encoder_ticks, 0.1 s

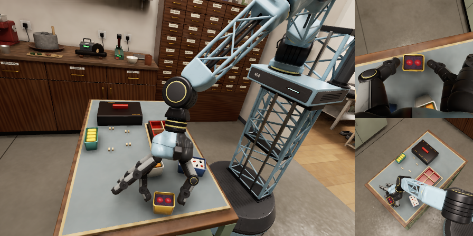R joints -33 60 -27 91 84 40 -23, 825 300 65, 23 42 -88, 90 -44 3, 70, tips 0 -48 176, 30 125 157, 0 45 178, -30 124 158. Torso joints 650. Camera 1006 586 497, -46 -74 -49, -88 44 16
1672,2729,1743,3082,3003,2501,1785,70,0,-48,176,30,125,157,0,45,178,-30,124,158,650

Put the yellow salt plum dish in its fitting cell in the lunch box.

1674,2733,1747,3081,3007,2497,1779,66,0,-45,176,30,124,157,0,42,178,-30,124,158,651
